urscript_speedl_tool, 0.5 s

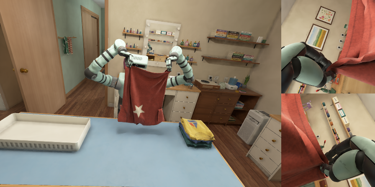R -60 178 802, 5 81 -58, 67 -46 -58, 0, tips 14 39 101, 18 49 104, 3 46 103. L 214 179 825, 5 81 -58, 59 45 67, 0, tips 12 -39 102, 17 -47 105, 4 -45 103. Base. Camera 1514, 5 41 91, 99 -11 0

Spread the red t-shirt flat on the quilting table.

speedl(in_tool([0.000, 0.000, -0.001, 0.00, 0.00, 0.00]), a=5) # right
rq_move(255) # right
set_thumb([0.000, 0.000, 0.000]) # right
set_index([0.000, 0.000, 0.000]) # right
set_middle([0.000, 0.000, 0.000]) # right
speedl(in_tool([0.003, -0.001, -0.002, 0.00, 0.00, 0.00]), a=5) # left
rq_move(255) # left
set_thumb([0.000, 0.000, 0.000]) # left
set_index([0.000, 0.000, 0.000]) # left
set_middle([0.000, 0.000, 0.000]) # left
set_base([0.000, 0.000, 0.000])
